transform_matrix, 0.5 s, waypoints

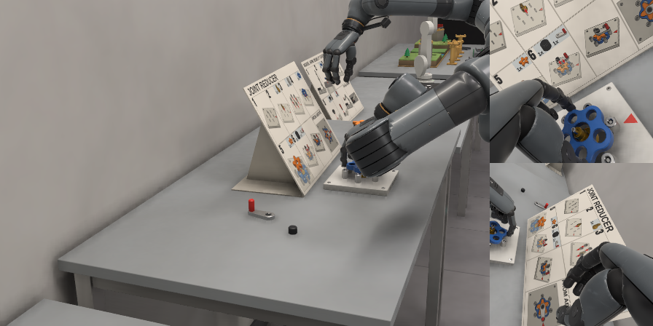R 529 -224 1045, 0 0 -100, 50 87 0, 25, tips 17 26 124, 25 68 125, 6 67 125, -13 40 67. L 406 18 874, 0 -6 -100, -99 -14 1, 50, tips 17 -1 124, 28 -91 125, 6 -45 63, -14 -43 56. Camera 48 1517 1373, 39 -87 -31, -91 -40 -3
right matrix: -0.866 0.499 0.001 0.529 0.499 0.866 0.001 -0.224 -0.001 0.002 -1.000 1.045; gripper: 0.025; thumb: 0.017 0.026 0.124; index: 0.025 0.068 0.125; middle: 0.006 0.067 0.125; ring: -0.013 0.040 0.067
left matrix: 0.142 -0.990 -0.003 0.406 -0.988 -0.141 -0.056 0.018 0.055 0.011 -0.998 0.874; gripper: 0.050; thumb: 0.017 -0.001 0.124; index: 0.028 -0.091 0.125; middle: 0.006 -0.045 0.063; ring: -0.014 -0.043 0.056

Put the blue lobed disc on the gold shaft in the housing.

right matrix: -0.866 0.499 0.002 0.528 0.499 0.866 0.001 -0.224 -0.001 0.002 -1.000 1.045; thumb: 0.016 0.027 0.124; index: 0.026 0.068 0.125; middle: 0.006 0.068 0.124
left matrix: 0.141 -0.990 0.003 0.406 -0.988 -0.141 -0.065 0.018 0.065 0.006 -0.998 0.869; gripper: 0.036; thumb: 0.019 -0.018 0.125; index: 0.027 -0.075 0.126; middle: 0.006 -0.044 0.063; ring: -0.013 -0.042 0.056
